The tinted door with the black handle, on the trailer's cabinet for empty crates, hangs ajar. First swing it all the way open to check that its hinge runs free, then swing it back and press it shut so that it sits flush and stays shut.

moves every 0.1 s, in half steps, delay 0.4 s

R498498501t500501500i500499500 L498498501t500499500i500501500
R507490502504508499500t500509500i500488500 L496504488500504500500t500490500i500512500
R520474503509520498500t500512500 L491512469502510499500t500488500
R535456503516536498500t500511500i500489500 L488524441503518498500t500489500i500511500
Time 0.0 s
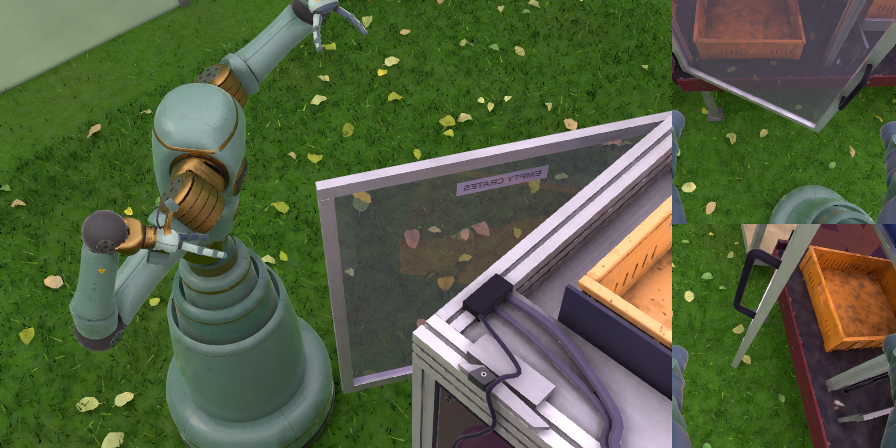C548 R434729446583551523547458422083t500451596i500549597e378766435 L490698541541558430417492445083t500550596i500451597e471722610

R550440502523550497500t500508499i500490499 L484532417503526498500t500492499i500510499
R558430504525558496500t500507500i500489500e523402470 L483538402505532496500t500494500i500504500e523506470
R561426504525562496500t500506500i500489500e545392466 L482538401505532496500t500495500i500504500e536508435
R558430506526558495500t500506500i500488500e555392473 L483534408503530498500t500502501i500505500
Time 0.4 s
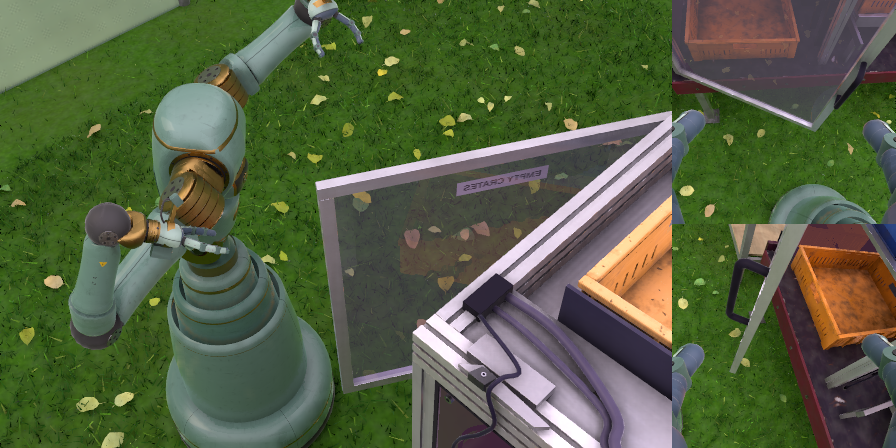C548 R440722446587549510530465411063t500463597i500537597e377760433 L488701531535559427412494453064t500537597i500463597e474722606

R554440504524550495500t500506500i500488500e543400490 L487532417503526498500t500495501i500517499
R545446503521546494500t500507500i500488500e518402514 L486530425503524498500t500499500i500502500
R542448506519542495500t500507500i500488500e499396536 L484532419503526498500t500497499
R540450507518540497500t500509500i500494500e496396548 L482534411503528498500
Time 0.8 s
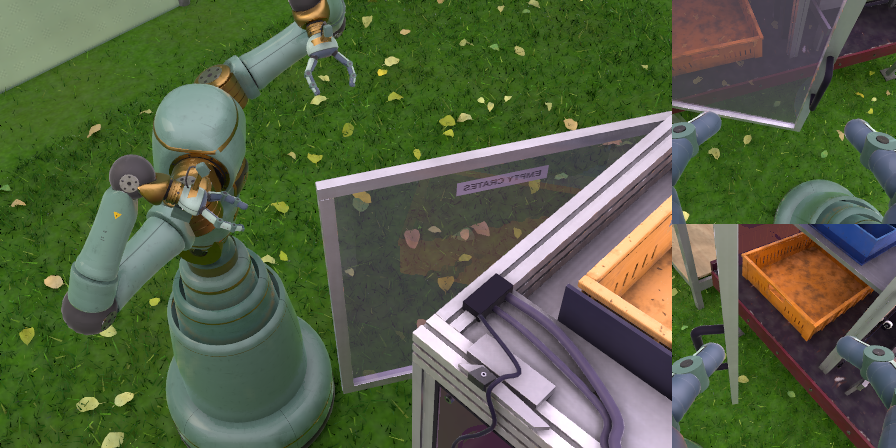C548 R452709445587547484493481402046t500469597i500526597e385738427 L485709513520561423404496472054t500533597i500468597e481724593

R533460507513532498500t500512500i500494500 L483532415503528498500
R524472505509522498500t500512500i500495500 L487528430503522498500
R510484503506512498500t500504499i500494498 L491520449503516498500
R501494502t500508497i500485494 L492512466502512499500
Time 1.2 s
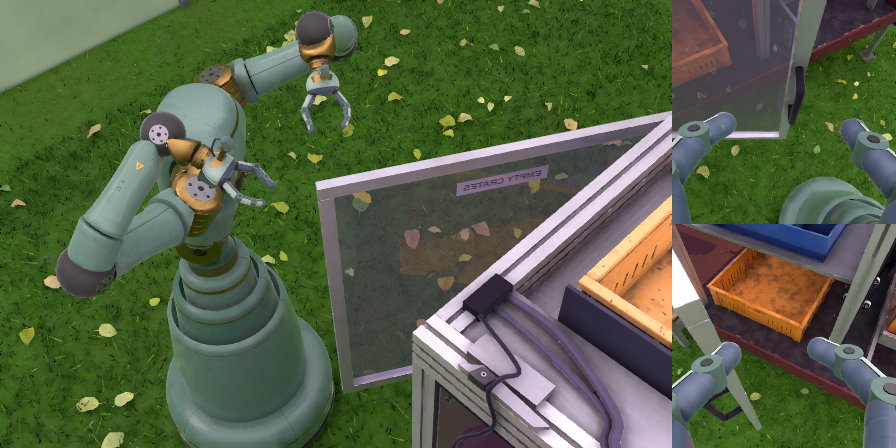C548 R461698445580549464461495408025t500478597i500513597e387716433 L482716494506563422400498491048t500531596i500471597e486726578

R497500502500500500500t500503499i500496498 L494506482
R498500504t500510496i500488494
Rt500500502i500507503
Rt500502500i500498500
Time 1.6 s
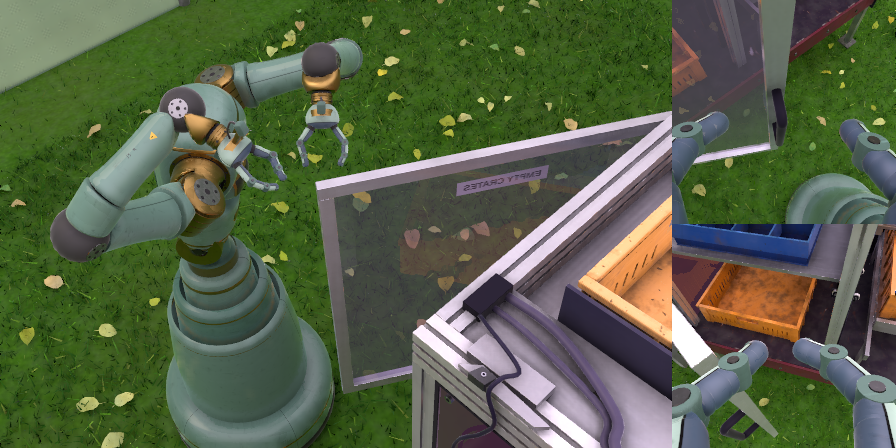C548 R465694446576550458452500412003t500489595i500503594e387708438 L479721481496564424400500505049t500531596i500470597e486728567

Rt500499502i500507503
hold
R496498501t500499501 L498498504
R494496502 L496496505
hold
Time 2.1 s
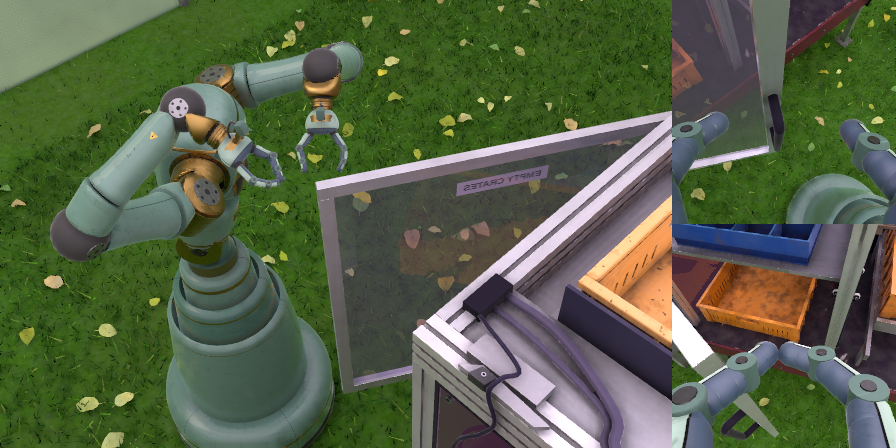C548 R465694446576550458452500412000t500492595i500503595e387708438 L479721481496564423400500505049t500531596i500470597e486728566

hold
hold
R498502504 L497502502
R500510503e503510500 L500510503e502514499
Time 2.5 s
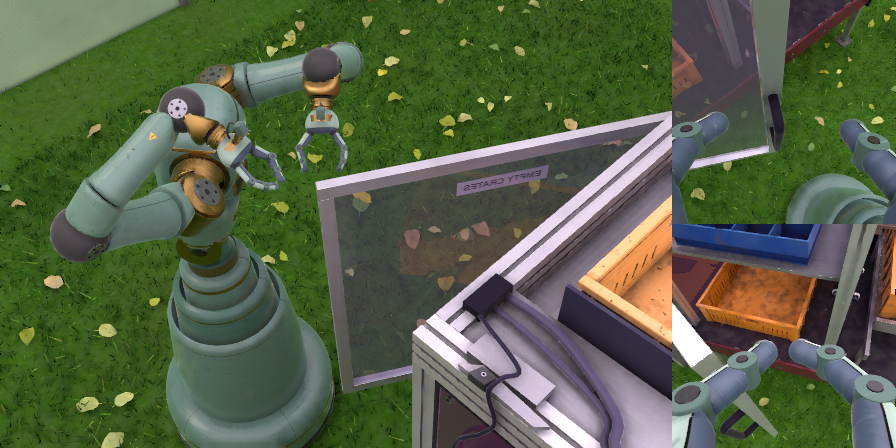C548 R465694446576550458452500412005t500492596i500508596e387708438 L479721481496564423400500505050t500531596i500470597e486728566

R500524503e504524502 L500524503e506528498
R500536503e506538501 L500536503e508540497
R500546503500500500500e506546498 L500546503e509548498
R498552501e506550495 L498552501e510552500
R498546501e505548496 L498546501e510546500
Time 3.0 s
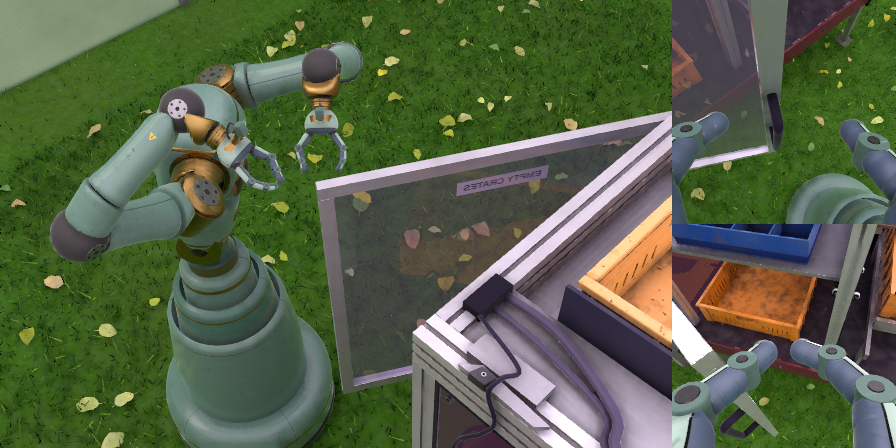C548 R465696446576550458452500412005t500492596i500508596e387711438 L479723481496564423400500505050t500531596i500470597e487731567

R498540501e507544500 L498540501e509542498
R497538502e507542500 L498538504e509544498
R498536504e507540500 L497536502e509542498
R498536504e507540500 L497536502e509540498
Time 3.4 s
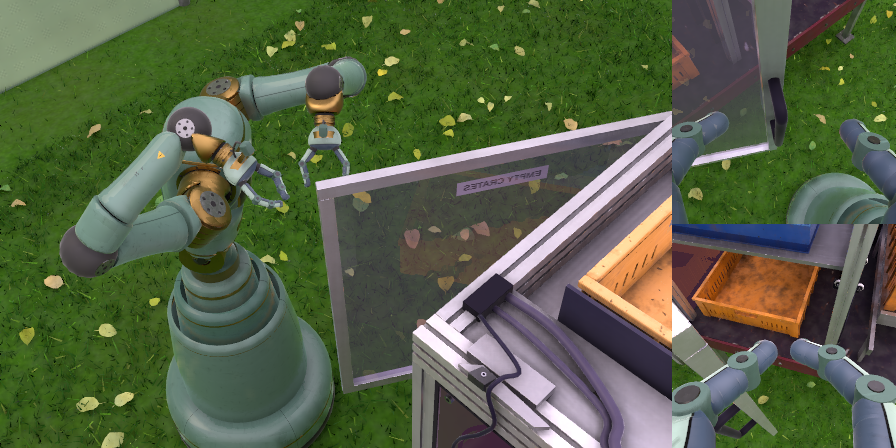C548 R465707446576550458452500412006t500492596i500508596e388722437 L480733481496564423400500505050t500531596i500470597e489741566

R498538501e507542500 L498538501e509540498
R497536502e507542500 L498538501e509540498
R497534502e507542500 L497536502e509540498
R497538502e506544501 L497536502e509542498
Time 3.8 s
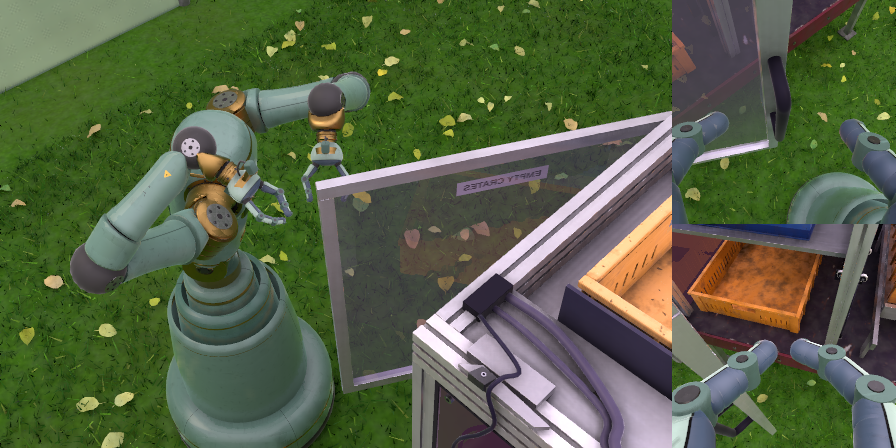C548 R465716446576550458452500412006t500492596i500508596e389731437 L480743481496564423400500505050t500531596i500470597e491750566

R497540502e506546501 L497538502e510542497
R494536502e506544501 L497536502e509542496
R494526502e505538504 L495528504e508534494
R494514502e504524505 L494514502e505522496
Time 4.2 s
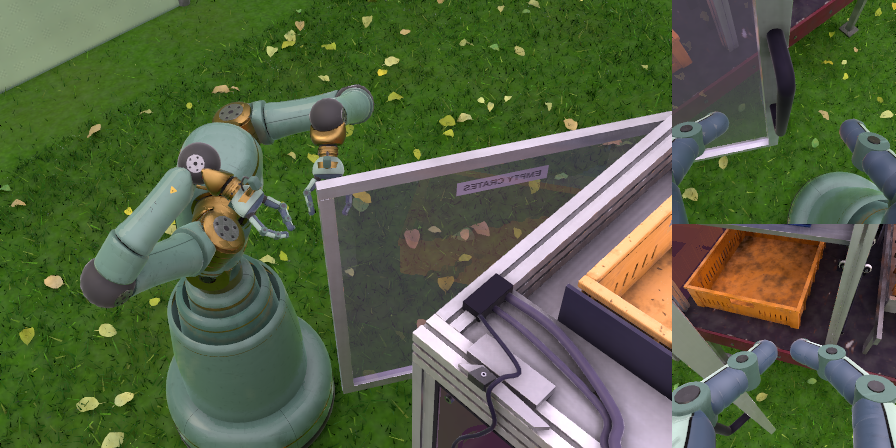C548 R465723446576550458452500412006t500492596i500508596e390741437 L480750481496564423400500505050t500531596i500470597e493758566

Re502510503
hold
hold
hold
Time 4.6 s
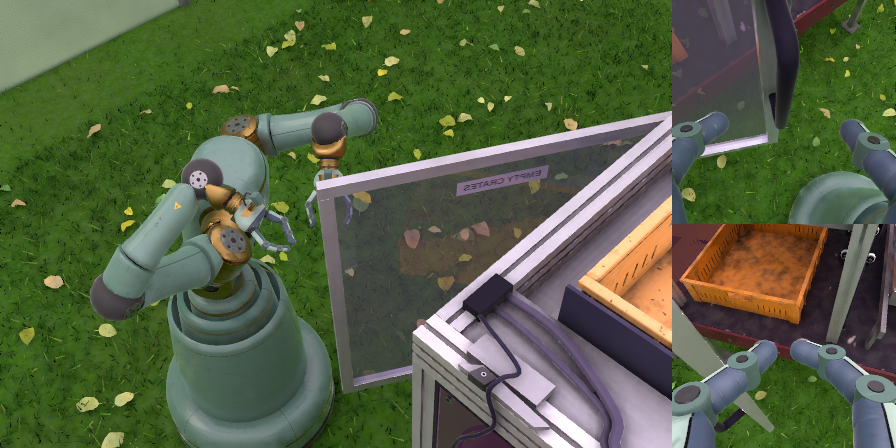C548 R465731446576550458452500412006t500492596i500508596e391749438 L479758482496564423400500505050t500531596i500470597e494765565

hold
hold
R497498502
hold
hold
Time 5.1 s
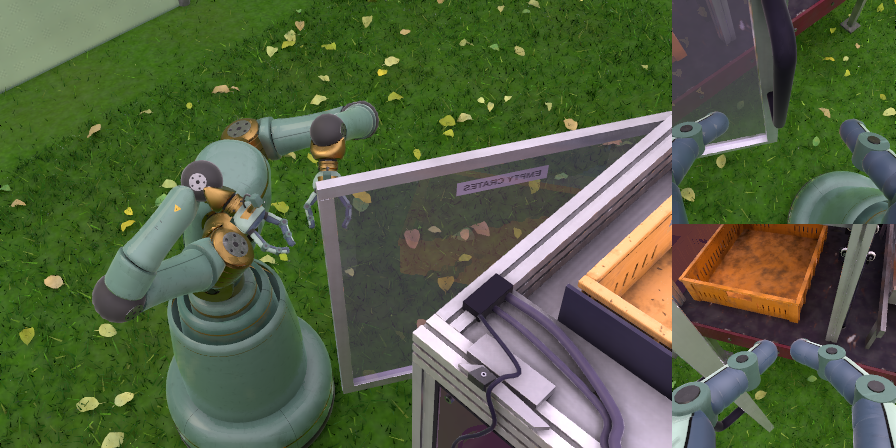C548 R464731446576550458452500412006t500492596i500508596e390749438 L479758481496564423400500505050t500531596i500470597e494765565

L496520478t500497500i500504500
L495542454t500490500i500510500
L494550446502502499500t500490500i500510500
L495544451t500497500i500506499
L497532462t500490498i500517496
L496522475t500495500i500505500
L497510490i500504500
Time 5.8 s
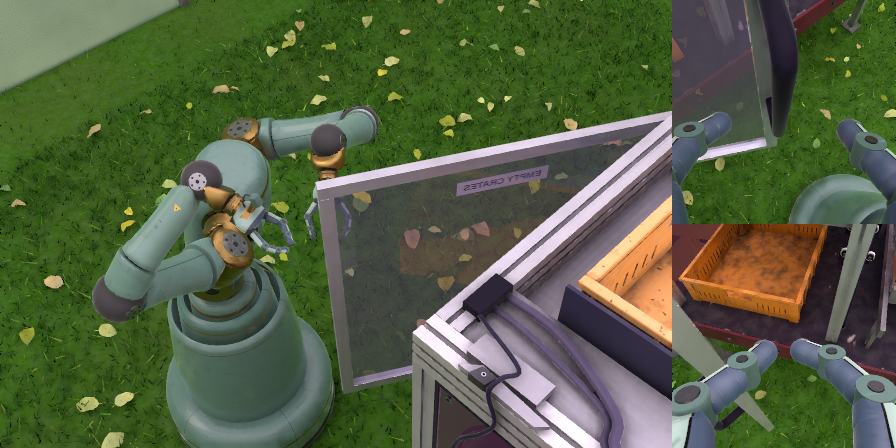C548 R464731446576550458452500412006t500492596i500508596e390749438 L479764475496564424400500505039t500525596i500475597e494768559

Lt500497501i500502502
Lt500496501
Lt500495500i500504500
Lt500495500i500505500
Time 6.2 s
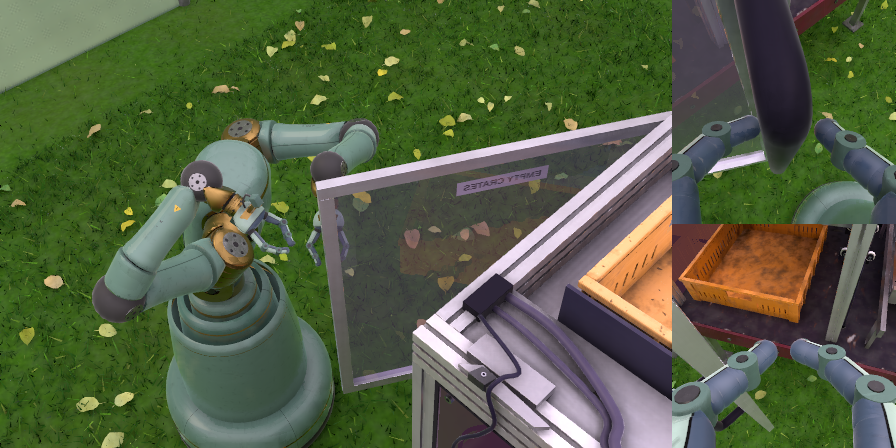C548 R464731446576550458452500412006t500492596i500508596e390749438 L478770467496565424400500506019t500517596i500487596e494770555

Lt500494500i500505500
Lt500496498i500505498
Lt500490495i500515493
Lt500495498i500507497
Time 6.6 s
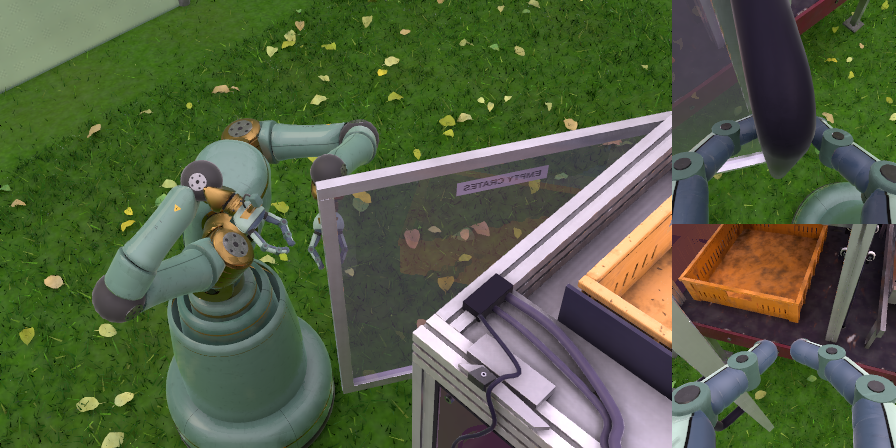C548 R464731446576550458452500412006t500492596i500508596e390749438 L478770467496565424400500506013t500513597i500489597e494770555

Lt500491496i500514493
Lt500489495i500515491
Lt500488494i500517490
L497500512t500501501i500500501
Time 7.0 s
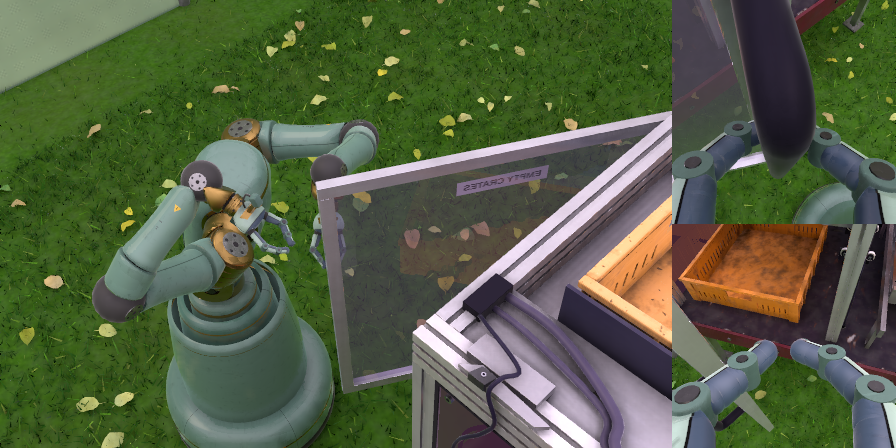C548 R464731446576550458452500412006t500492596i500508596e390749438 L478770467496565424400500506000t500505594i500496595e494770555

L495500526t500503502i500495503
L492498546499498498500
L491498567500496500500
L492498589500496500500
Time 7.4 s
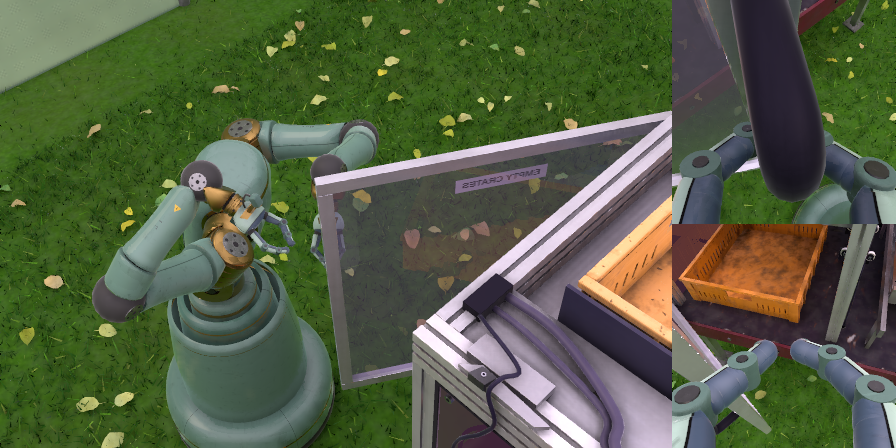C548 R464731446576550458452500412006t500492596i500508596e390749438 L478770468496565424400500506000t500504595i500498595e494770555

L494498608500496500500i500499500
L499498621500494500500
L504498628500494500500i500500499
L509498631500494500500
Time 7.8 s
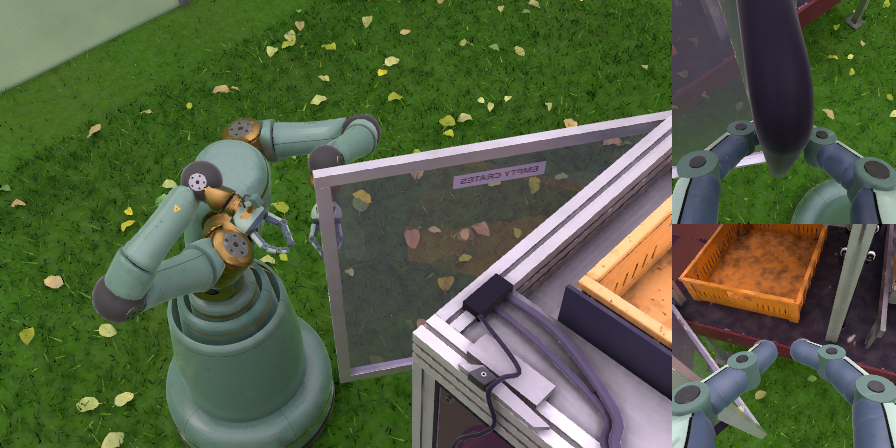C548 R464731446576550458452500412006t500492596i500508597e390749438 L477770481497564424400500504003t500507596i500493597e496772567

L517500631500494500500i500501500
L523500629500494500500
L527498628500494500500
L533498626500494500500t500498499
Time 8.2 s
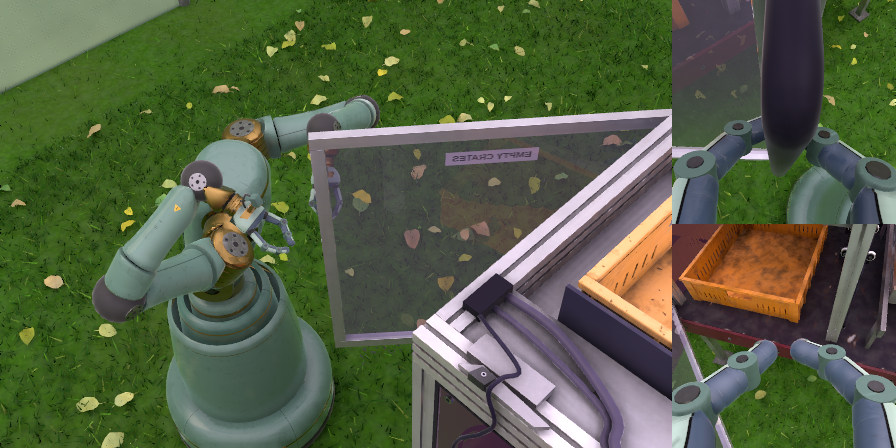C548 R464731446576550458452500412006t500492596i500508597e390749438 L478770508501564423400500499005t500508597i500492597e493777591

L537498625500494500500e418526590
L545498622500494500500t500498499
L549498621500494500500
L557500618500494500500t500499500
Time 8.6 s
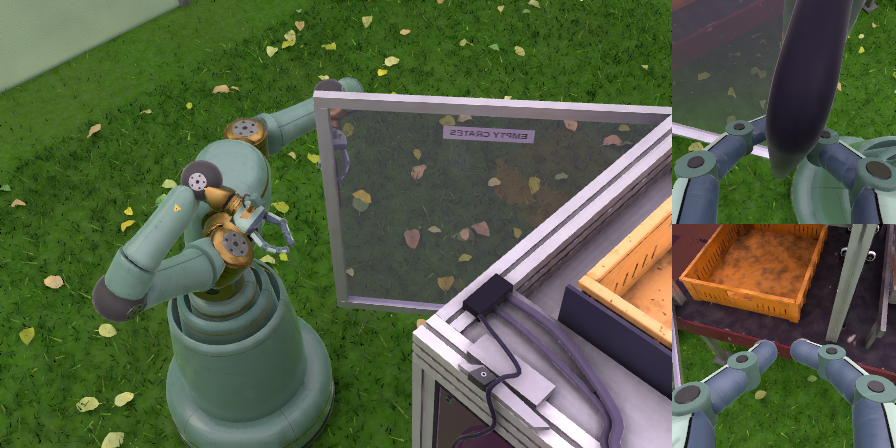C548 R464731446576550458452500412006t500492596i500508597e390749438 L483770532504564423400501495004t500508597i500493597e480785615

L562498614502494499500
L566498610502494499500
L570498608500492500500
L574500604500486500500
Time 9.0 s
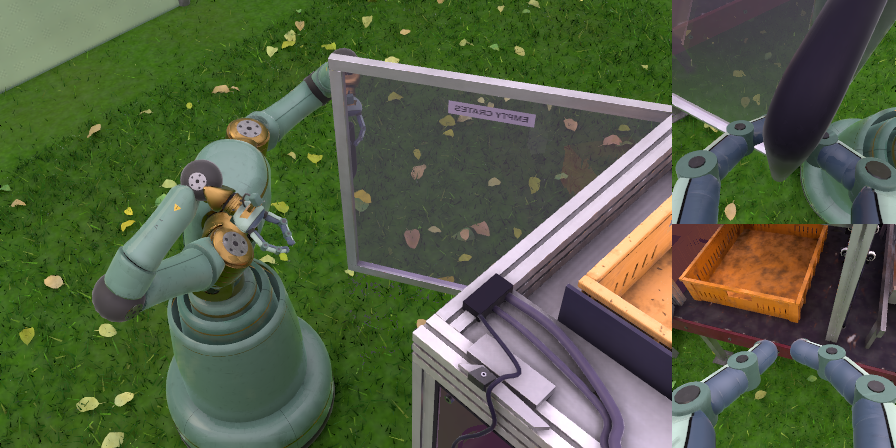C548 R464731446576550458452500412006t500492596i500508597e391749438 L494770559508564423400500490003t500507596i500493597e464788628

L579500601502480499500t500501500
L584498594502476499500
L586498590500472500500
L578498576500472500500
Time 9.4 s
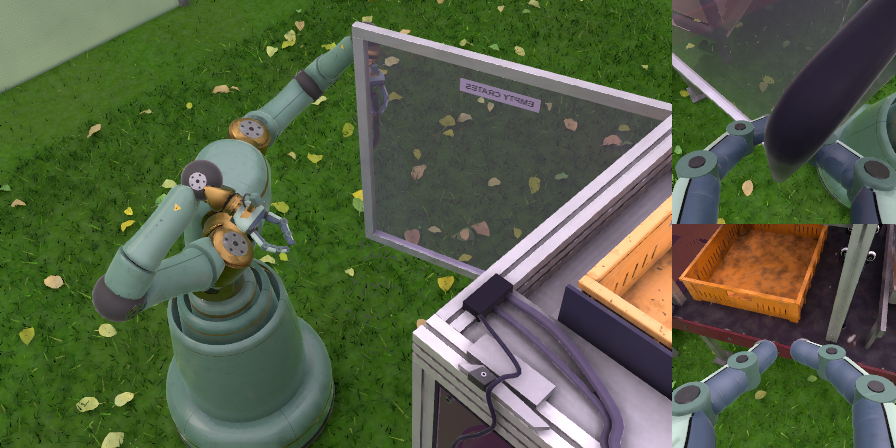C548 R465731446576550458452500412006t500492596i500508597e391749438 L511770585513564424401500483002t500507596i500493597e463788628

L565498559500474500500t500499500
L549498541502480499500
L533498527502486499500
L515496513
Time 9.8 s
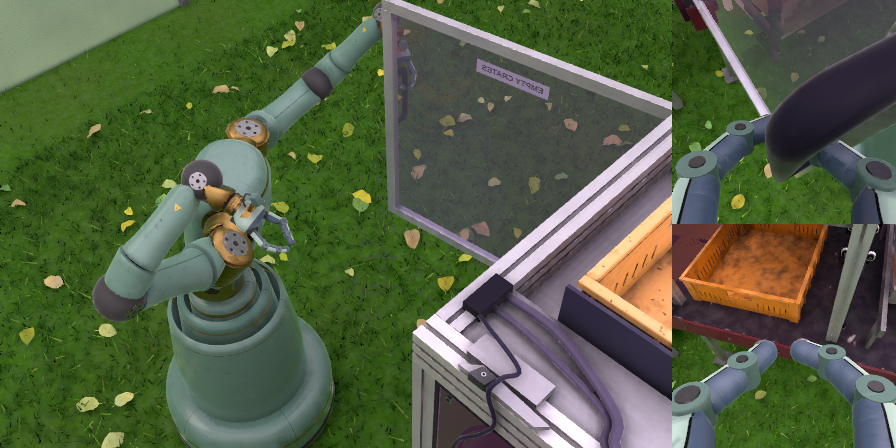C548 R465731446576550458452500412006t500492596i500508597e390749438 L529770604527564428406500465004t500508596i500493597e471783624

hold
hold
hold
hold
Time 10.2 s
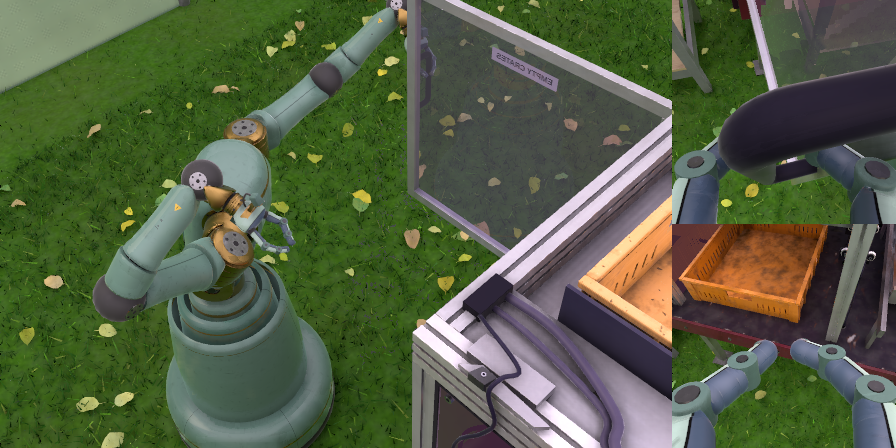C548 R465731446576550458452500412006t500492596i500508597e390749438 L537770611534564431410500456003t500507596i500493597e475778620

hold
L498498497
hold
L498498497
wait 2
L496496501t500506500i500495500
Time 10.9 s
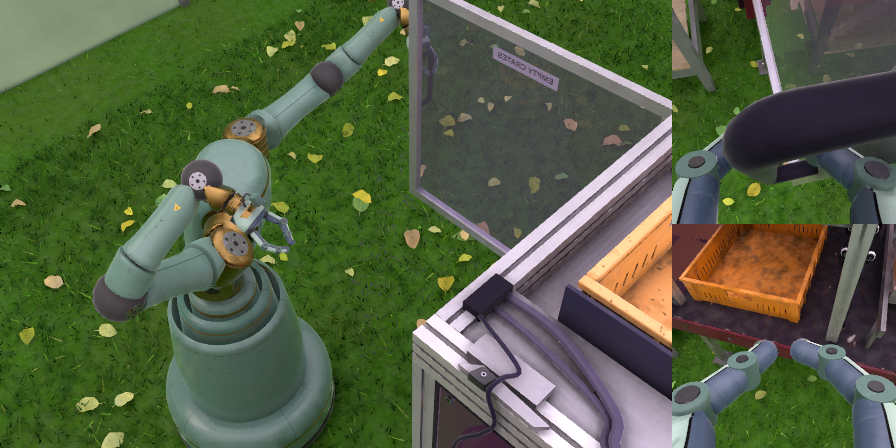C548 R464731446576550458452500412006t500492596i500508597e390749438 L538770611535564431411501455003t500507596i500493597e475778620

L495494504t500517500i500483500
L490488513495498496500t500517500
L481482525487496492500
L463484538478494487500
L450492546470492480500
L450510533469490479500e420554551
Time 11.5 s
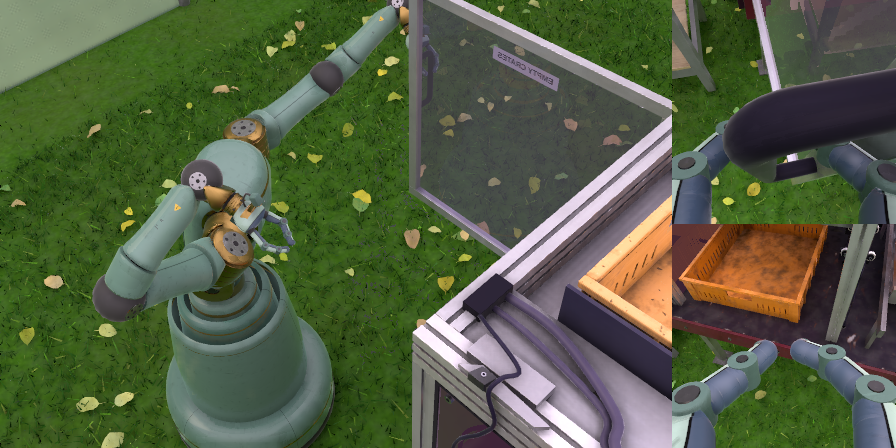C548 R465731446576550458452500412006t500492596i500508597e390749438 L537769612535563431411501455027t500520597i500482598e474777620

L458528512470490480500e409550549
L466536498472492483500e407534540
L479536486476494485500
L490536477479496489500
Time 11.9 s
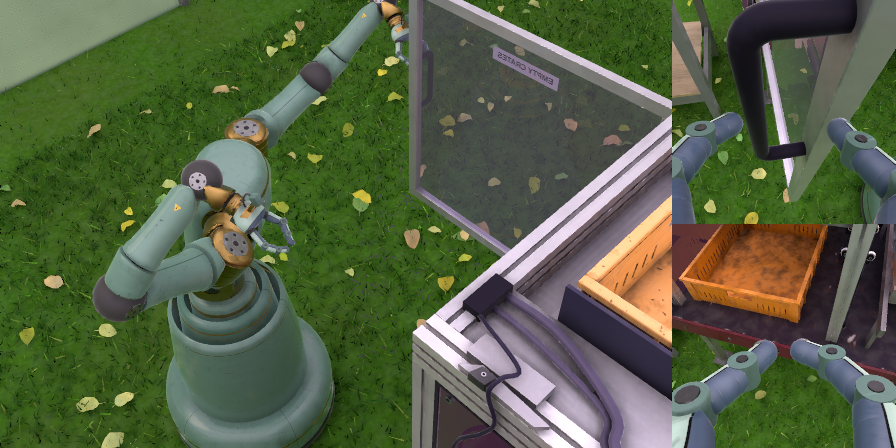C548 R464731446576550458452500412006t500492596i500508597e390749438 L528768620547543423414502449038t500525597i500476597e462785629

L497536472480496490500e456504511
L500536470482496489500e468518504
L508532464480494487500
L517528459480494487500
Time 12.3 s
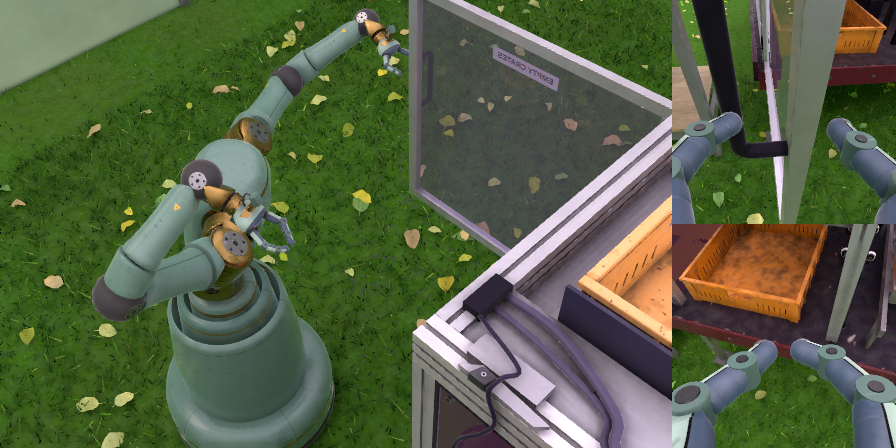C548 R464731446576550458452500412006t500492596i500508597e391749438 L524776617555521419417502444038t500525597i500476597e445789636

L519518463483496491500e516556485
L521508474488496494500e519542485
L523502497495492496500
L525500519499486498500t500501500i500498500
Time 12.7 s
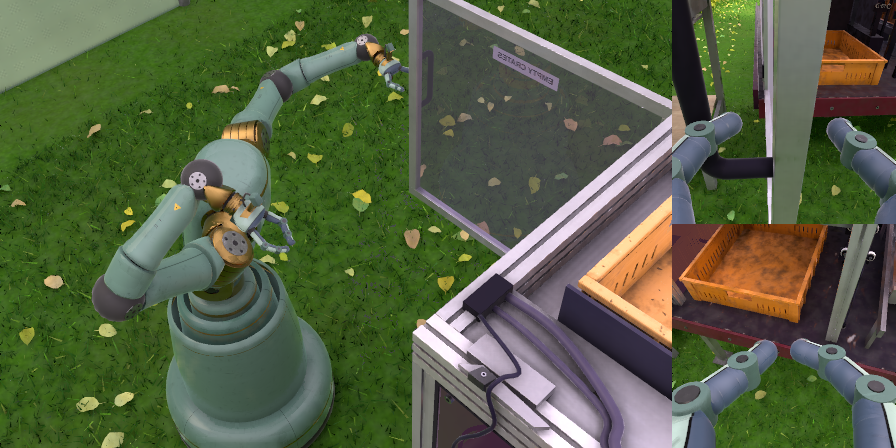C548 R464731446576550458452500412006t500492596i500508597e390749438 L526781611559506419419501441038t500525597i500476597e441796635

L531500534500476500500
L538500544500468500500t500504500i500495500
L548498554500460500500
L559498558500454500500t500506500i500493500
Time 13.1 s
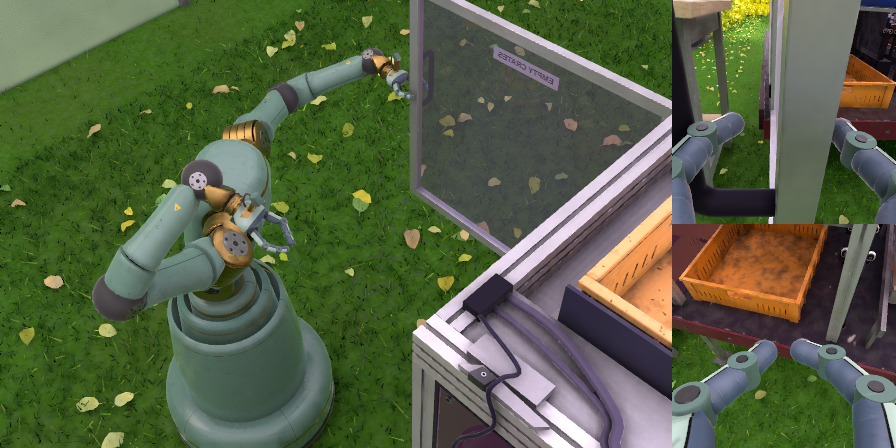C548 R464731446576550458452500412006t500492596i500508597e391749438 L532782610564499423423500436038t500525597i500476597e445801633

L572498551500450500500t500505500
L580498539500450500500t500507500i500493500
L586498530500452500500t500504500
L587498525500454500500
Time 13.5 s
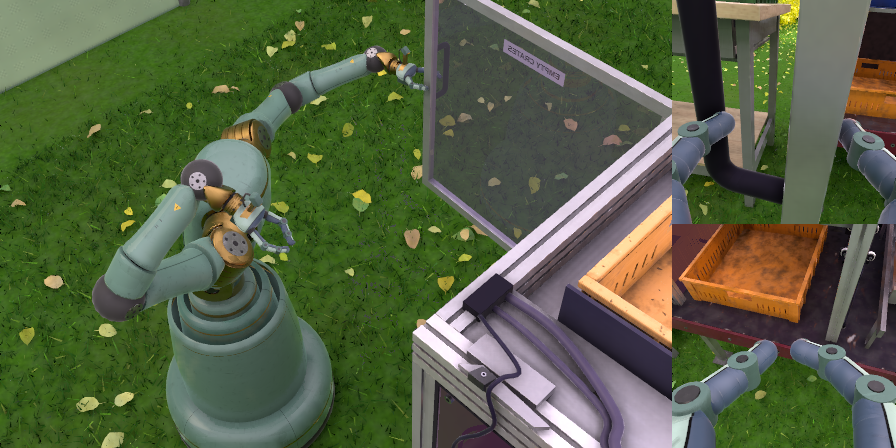C548 R464731446576550458452500412006t500492596i500508597e391749438 L543783621583500444444500417048t500530597i500472597e448800633

L581496521500458500500
L572496515500464500500
L562496503500472500500
L555496493500478500500
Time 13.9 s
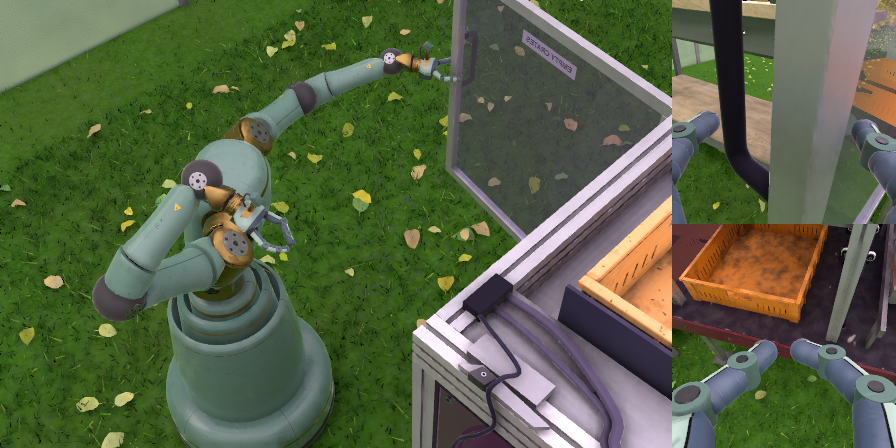C548 R465731446576550458452500412006t500492596i500508597e391749438 L562783629597500476476500403060t500536597i500465597e460798629

L547496492500482500500
L539498495500488500500i500503500
L530498500500492500500i500507501
L523498500500494500500t500493500i500512502
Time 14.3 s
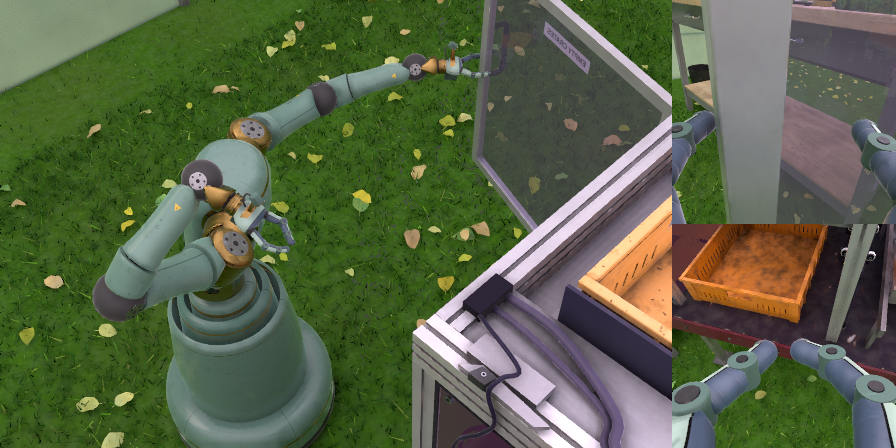C548 R465731446576550458452500412006t500492596i500508597e390749438 L576782631600500498498500400064t500536597i500461597e472794621

L517498499t500485499i500524501
L512500499t500477497i500537498
Lt500474496i500540495
hold
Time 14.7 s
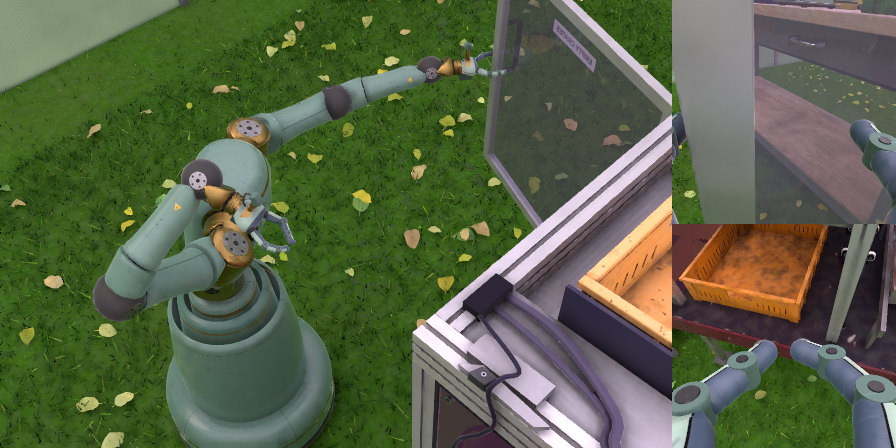C548 R464731446576550458452500412006t500492596i500508597e390749438 L584782632600499506506500400068t500535596i500456596e480792614

hold
Li500538495
L502500493t500478497i500536496
L489498488500502500500t500480498i500533498
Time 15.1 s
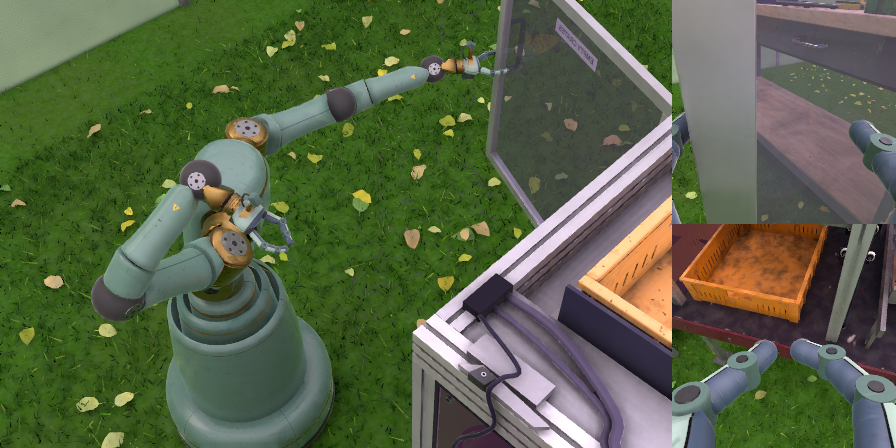C548 R464731446576550458452500412006t500492596i500508596e391749438 L584782632600499505505500400064t500534596i500459596e482791612

L471500482500506500500t500486499i500529499
L441500472500514500500t500496500i500524500
L415500461500520500500t500504501i500519501
L405500454500522500500t500509502i500514502
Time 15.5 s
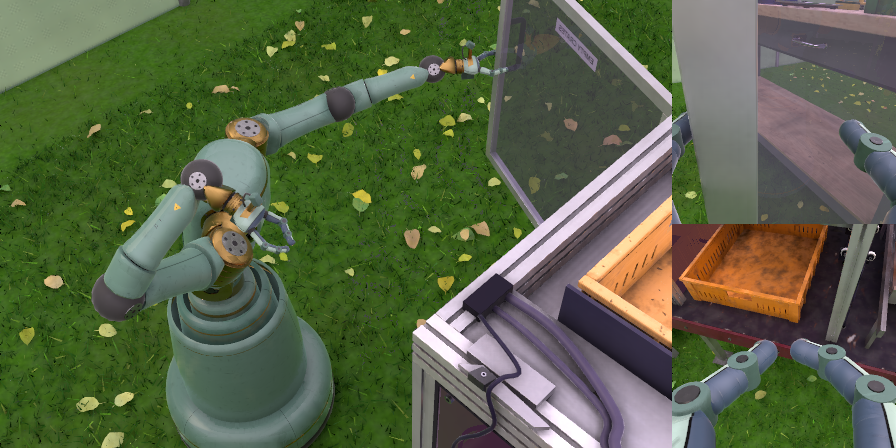C548 R465731446576550458452500412006t500492596i500508597e391749438 L583782632600499504504500400053t500523595i500459596e480792614

L402500451501522502500t500517501i500507500
L404500447501524502500i500509501
R499500498 L408500449500524500500i500512501
L423500455498520501500i500515502
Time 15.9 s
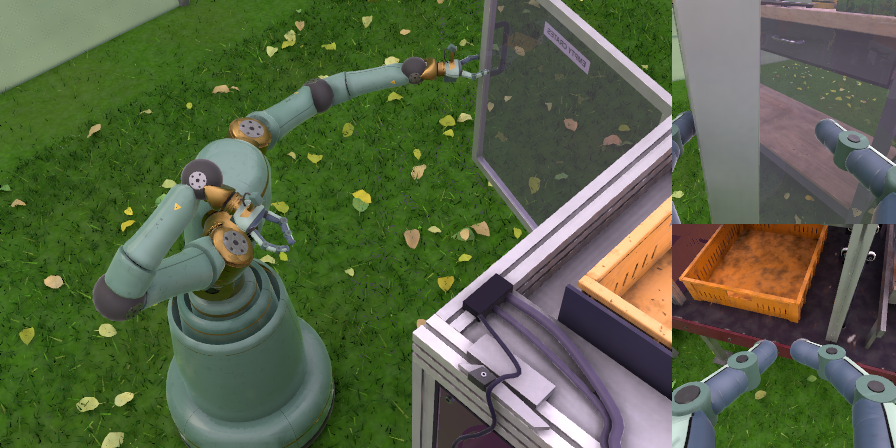C548 R464731446576550458452500412006t500492596i500508597e391749438 L568782626600499493493500400054t500522596i500458596e463794628

L444500462500514503500i500517502
L469500473501508502500i500518502
Li500520502e494506499
L495500486i500521502e499518498
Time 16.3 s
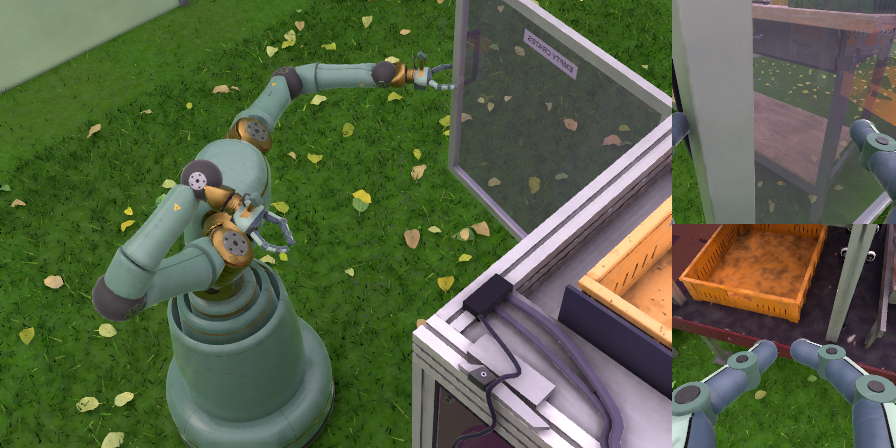C548 R464731446576550458452500412006t500492596i500508597e391749438 L548782617597499477477500403069t500536596i500456595e445788636

Li500523502e500524497
Li500525502e506534495
Li500526501e505542494
Li500528501e509558488
